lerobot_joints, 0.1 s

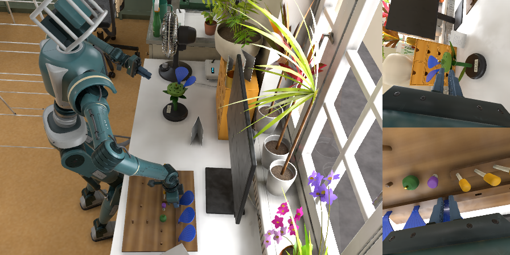R joints 65 101 -110 104 -105 38 -145, 260 -552 776, 16 -7 -98, 40 92 0, 14. L joints 26 69 -60 128 -151 2 -64, 401 109 946, 54 -80 -24, -14 20 -97, 11. Torso joints 406. Base. Camera -127 -1315 2111, 35 61 -71, 89 -44 6
{"right_j1.pos": 65.1, "right_j2.pos": 100.6, "right_j3.pos": -109.7, "right_j4.pos": 103.9, "right_j5.pos": -105.3, "right_j6.pos": 37.6, "right_j7.pos": -145.0, "right_grip.pos": 12, "left_j1.pos": 26.0, "left_j2.pos": 68.6, "left_j3.pos": -60.5, "left_j4.pos": 127.6, "left_j5.pos": -151.3, "left_j6.pos": 2.4, "left_j7.pos": -64.1, "left_grip.pos": 10, "t1.pos": 405.7, "forward.pos": 0.0, "left.pos": 0.0, "turn_left.pos": 0.0}

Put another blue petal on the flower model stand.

{"right_j1.pos": 65.1, "right_j2.pos": 100.6, "right_j3.pos": -109.7, "right_j4.pos": 103.7, "right_j5.pos": -105.1, "right_j6.pos": 37.6, "right_j7.pos": -145.3, "right_grip.pos": 8, "left_j1.pos": 26.0, "left_j2.pos": 68.6, "left_j3.pos": -60.5, "left_j4.pos": 127.6, "left_j5.pos": -151.3, "left_j6.pos": 2.4, "left_j7.pos": -64.1, "left_grip.pos": 10, "t1.pos": 405.7, "forward.pos": 0.1, "left.pos": 0.0, "turn_left.pos": 0.0}
